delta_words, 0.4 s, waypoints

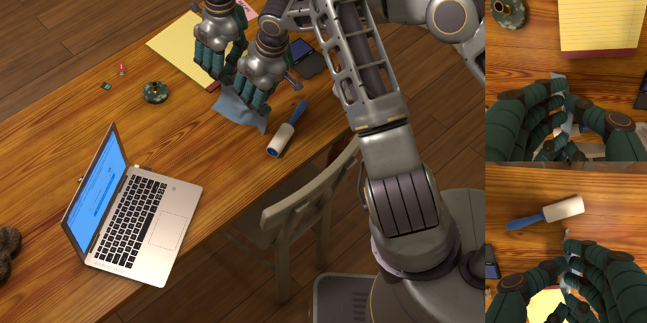R 82 1530 1200, -7 100 6, -71 -1 -70, 0, tips 0 -11 230, 37 8 232, 0 16 235, -37 8 232. L -19 1530 1301, 6 100 -8, 71 1 70, 0, tips 0 10 229, 37 -9 232, 0 -15 234, -37 -9 232. Camera 1679, 2 84 54, 100 -2 0

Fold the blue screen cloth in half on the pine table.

R right 26 down 29 away 26 tipnear 1 open 1t500507497i500500500m500491497r500500500 L right 25 down 30 away 26 tipaway 1 tipleft 1 open 1t500496498i500499500m500507498r500500500
